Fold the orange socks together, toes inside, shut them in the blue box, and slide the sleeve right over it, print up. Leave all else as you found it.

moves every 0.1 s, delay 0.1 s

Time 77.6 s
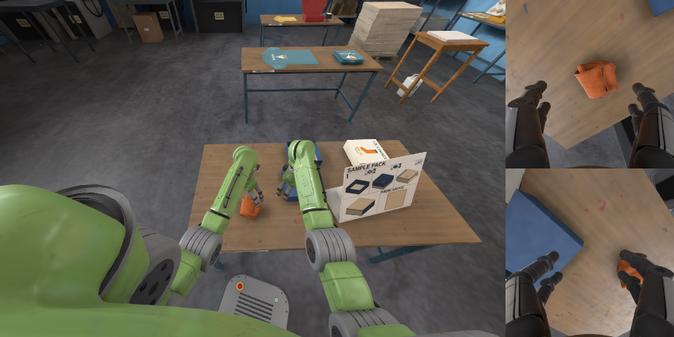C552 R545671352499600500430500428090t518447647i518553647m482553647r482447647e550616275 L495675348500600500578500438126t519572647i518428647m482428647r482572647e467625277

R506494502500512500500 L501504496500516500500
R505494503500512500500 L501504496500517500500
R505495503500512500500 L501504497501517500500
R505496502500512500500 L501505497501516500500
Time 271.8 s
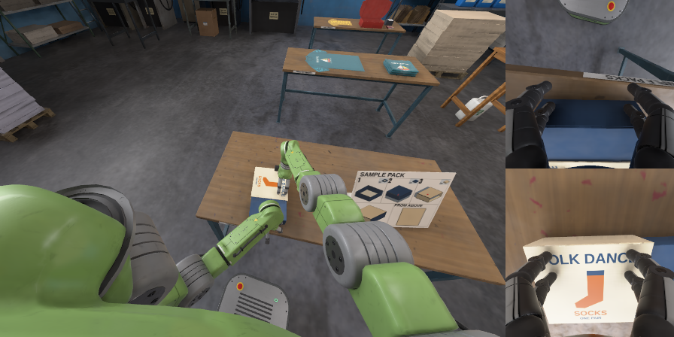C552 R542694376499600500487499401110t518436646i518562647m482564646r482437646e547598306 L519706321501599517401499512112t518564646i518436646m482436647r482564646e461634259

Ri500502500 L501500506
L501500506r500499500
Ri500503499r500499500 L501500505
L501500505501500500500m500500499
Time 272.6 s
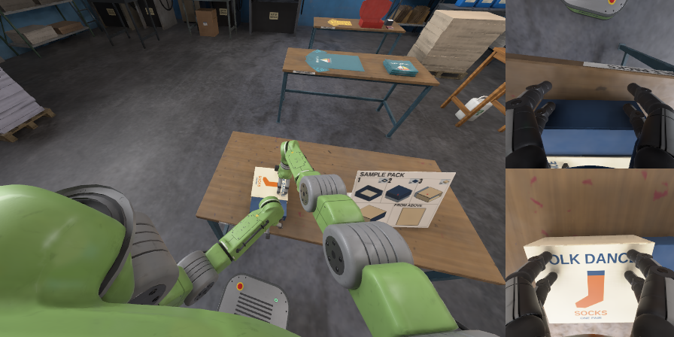C552 R542694377499600500487500401111t518436646i518563646m482564646r482438647e547599306 L519706326501598519401499512112t518564646i518436646m482436646r482564647e464634262

L501500505
Ri500503500 L501500505
R501505496 L501500505m500500501
L501500504501500499500
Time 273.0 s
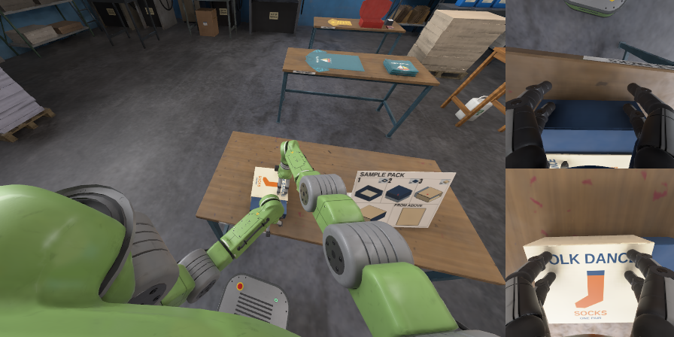C552 R542694376499600500488500401111t518436646i518563647m482564646r482435647e547599306 L520706328501598519401499512112t518564646i518436646m482436646r482564647e465634263

L501500505
L501499505
L501499506
L501500506501500500500
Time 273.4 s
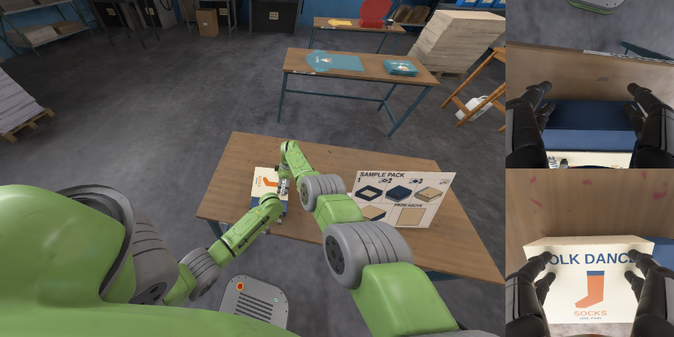C552 R542694376499600500488500401112t518436646i518565647m482564646r482435647e547599306 L520706331502598520401500512112t518564646i518436646m482436647r482564647e465635264

R500505496 L501500505r500501500
Rr500500499 L500500504
L500500505
L501500505501500500500
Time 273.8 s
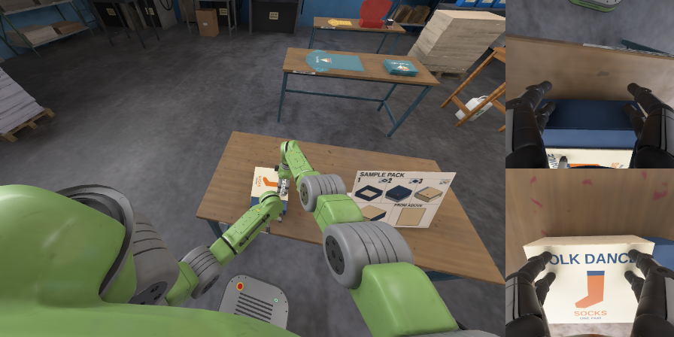C552 R542694376499600500488500401113t518436646i518565647m482564646r482435647e547599306 L520706333502598521401500512112t518564646i518436646m482436647r482564647e466635265

Rr500501500 L501500506m500501499
Rr500501501 L501500505
Ri500501500 L501499505501500500500r500499500
L501499505m500499500
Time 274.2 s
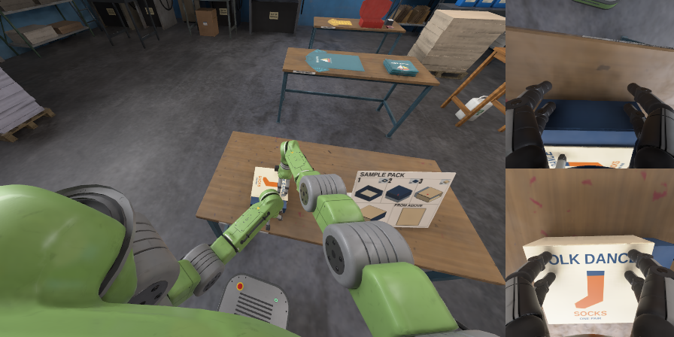C552 R542694376499600500488500401112t518436646i518565647m482564646r482435646e547599305 L520706336502598522401500512112t518564646i518436646m482437646r482565647e467635266

L501500505
R500506496m500499501 L500500505
L500500505501500500500
R500505496i500499500 L501500506
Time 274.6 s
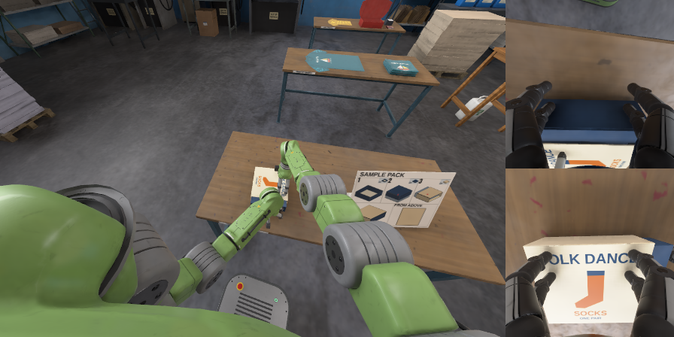C552 R542694376499600500487500401113t518436646i518565646m482565646r482436647e547599306 L521706338502597522401500512112t518564646i518436646m482436646r482564647e468635268

L501499505
L501499505
L501500505
Rm500498500 L501500505501500500500
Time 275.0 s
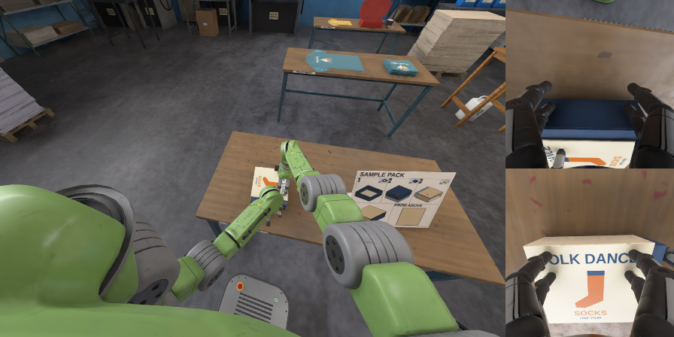C552 R542694376499600500487500401113t518436646i518565646m482565647r482436647e547599306 L521706340502597523401500512112t518564646i518436646m482436646r482564647e469635269

L501500505
L500500505
Ri500498501r500501500 L500500504
hold
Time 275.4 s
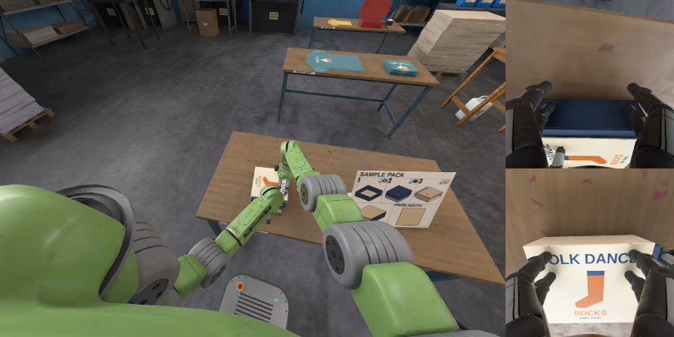C552 R542694376499600500487500401113t518436646i518565646m482564646r482436647e547599306 L521706343502597524401499512112t518564646i518436646m482436646r482564647e470634271

Rm500498501 L500499501
hold
Ri500498501 Lr500501500
Lm500501501
Ri500498501r500502501
L501500501
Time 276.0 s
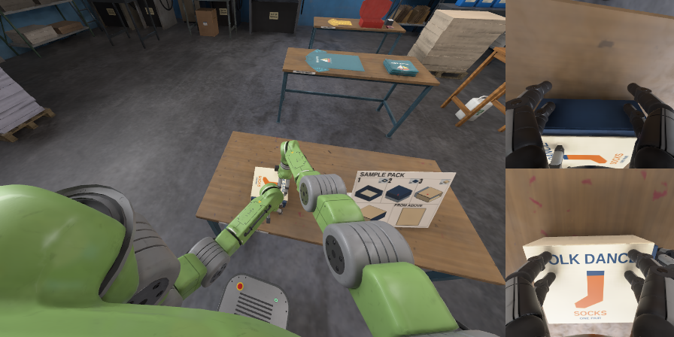C552 R542694376499600500487500401113t518436646i518565647m482564647r482435646e547599306 L521706344502597524401499512112t518564646i518436646m482436647r482564647e470634271

Ri500497501 L501500502
L500500503
Rr500503501 L500500503
L501500503
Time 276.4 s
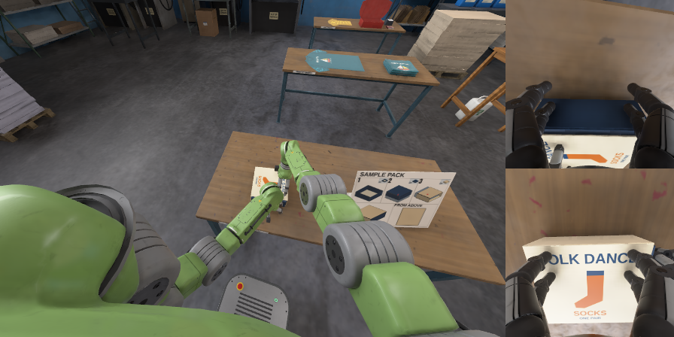C552 R542694376499600500487500401112t518436646i518564647m482564647r482435647e547599306 L521706345502597524401500512112t518564646i518436646m482436647r482564647e471634272

L501500503
L501499503r500500499
Lm500501499
hold
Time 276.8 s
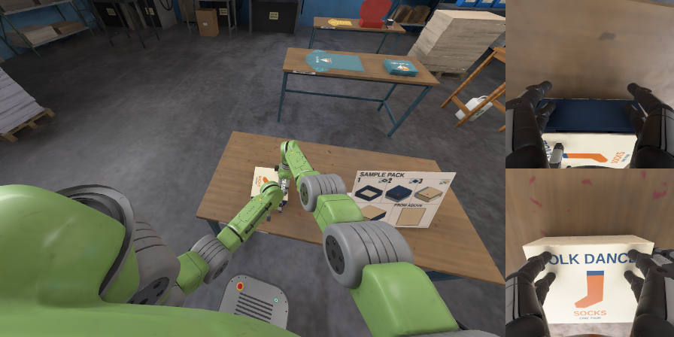C552 R542694376499600500487500401112t518436646i518564647m482564647r482435647e547599306 L522706346502597524401499512112t518564646i518436646m482436647r482564647e472634273

Rr500504500 L500500500
hold
Re500499501 Lr500500501
Rr500503501
Ri500497500 Lm500499500
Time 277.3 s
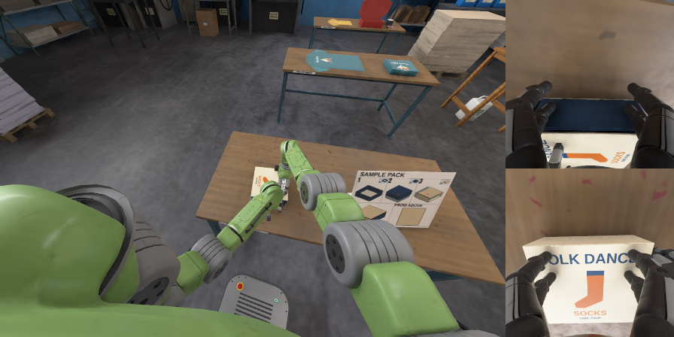C552 R542694376499600500487500401112t518436646i518565647m482564647r482436646e547597306 L522706346502597524401499512112t518564646i518436646m482437646r482565646e472634273

hold
R501503497t500494500i500502500m500504500r500496501e501513494 L500498497t500505500i500495500m500494500r500504500
R501498497t500493501i500509501m500510500r500490501e501530485 L499496493t500509501i500490501m500489501r500510500
R501490495t500493501i500511501m500512500r500488501 L497494488m500491501
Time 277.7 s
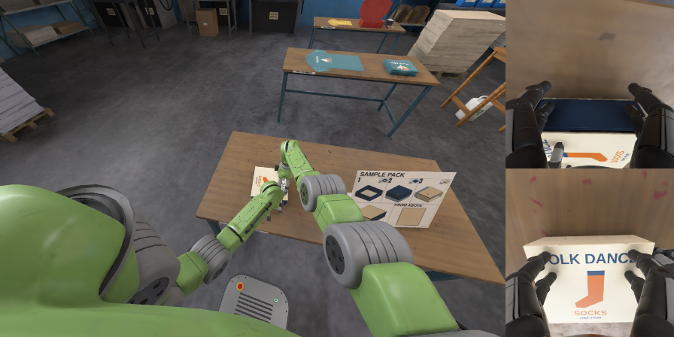C552 R542694376499600500487500401116t518433647i518565646m482566647r482436647e547599306 L521705345502597524401500512118t518567646i518433646m482433646r482567647e471634272

R501481494t500495500i500507500m500506500r500490499 L495491483t500505500i500496500m500496500r500505500
R501476492i500501500r500498500 L493484482499500499500
R503476490m500498500r500501500 L490480482498500500500
R507477487r500502500 L487477486498500500500
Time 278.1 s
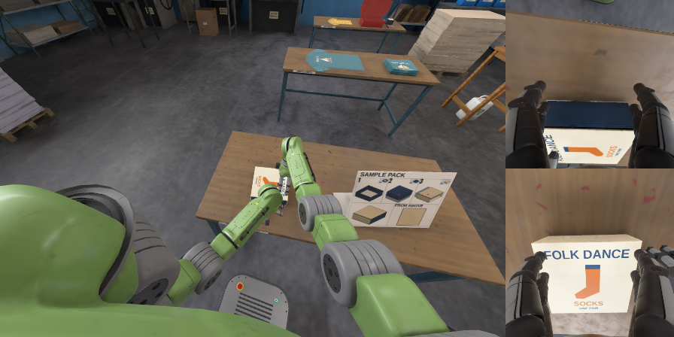C552 R542687374499600500487500401126t518427647i518575647m482575647r482424647e548612297 L519701339503597523401500512126t518574647i518427647m482426647r482574647e467634266

R512479484 L485475490497500500500
R516482481 L483474493497500501500
R519484478 L482474494497500501500
R519485477 L481475494497500501500
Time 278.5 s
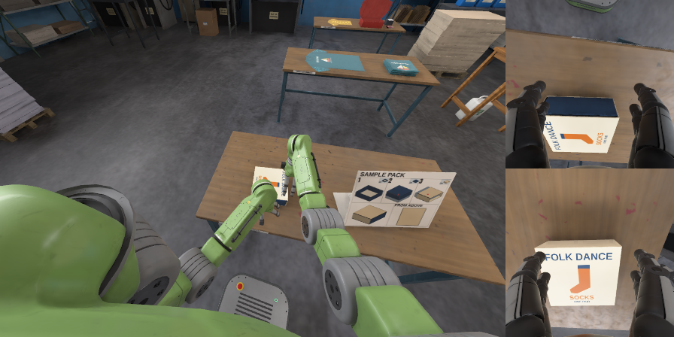C552 R547679369499600501487501401126t518426647i518574647m482574647r482426647e550619290 L513691335503598520401501512126t518574647i518426646m482426646r482574647e463631262

R518485477 L481476494497499501500
R516486477 L480477495
R515486477 L480478496498499501500
R514487477 L480478496497499501500
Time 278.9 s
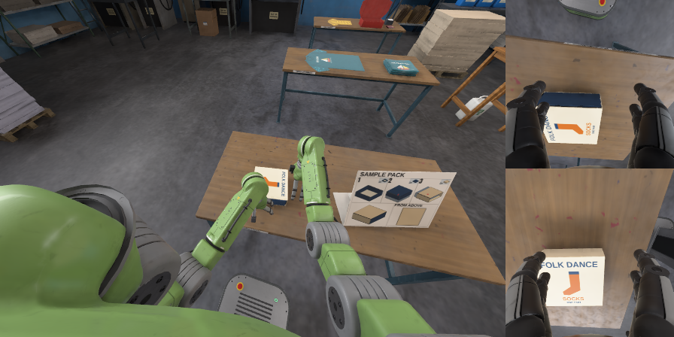C552 R555672358499600501487501401126t518426647i518574647m482574647r482426647e553625283 L504679332503599517401501512126t518574647i518426646m482426646r482574647e460628259

R513488476 L479478497497498501500
R513489476 L479479498
R512490477 L480481499498499501500
R509491481 L483485499
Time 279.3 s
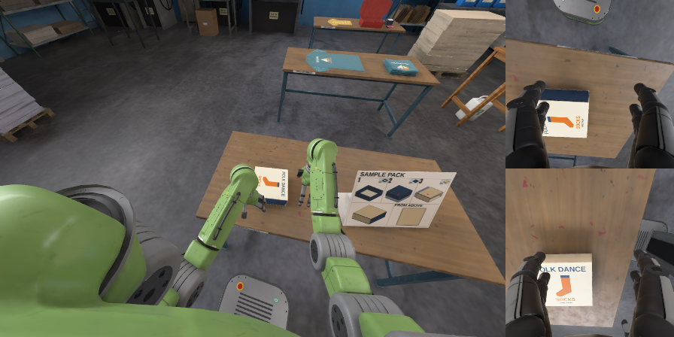C552 R561667349499600501487501401126t518426647i518574647m482574647r482426647e556628275 L495670331502599514400501510126t518574647i518426646m482426646r482574647e459624257

R507494486 L487489499498499500500
R504496491 L492493500
hold
hold
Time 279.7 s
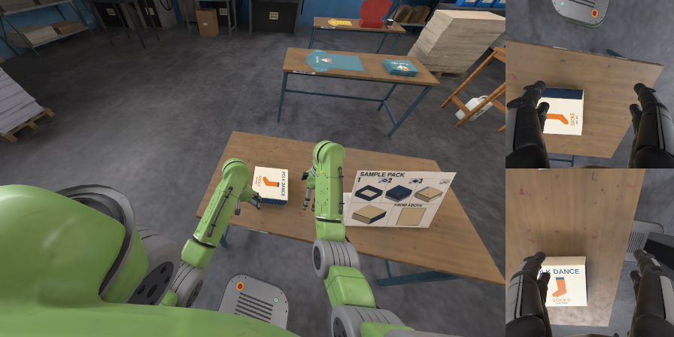C552 R563665344499600500487500401126t518426647i518574647m482574647r482426647e557628271 L490666332502599512400501509126t518574647i518426646m482426646r482574647e458622257

L500500499
hold
hold
hold
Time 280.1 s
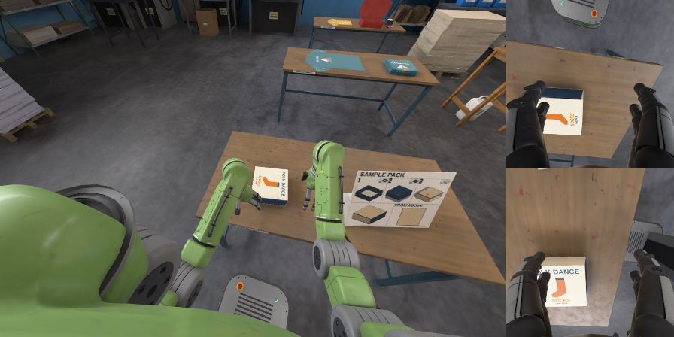C552 R563665344499600500487500401126t518426647i518574647m482574647r482426647e557627271 L490666331502599511400501509126t518574647i518426646m482426646r482574647e458621256

hold
hold
hold
hold
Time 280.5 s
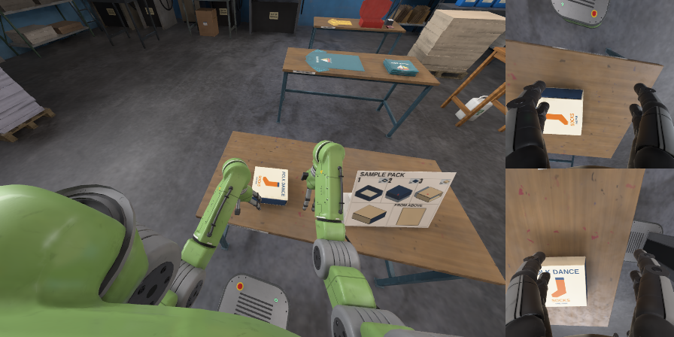C552 R563665344499600500487500401126t518426647i518574647m482574647r482426647e557627271 L490666332502599511400501509126t518574647i518426646m482426646r482574647e458621257

hold
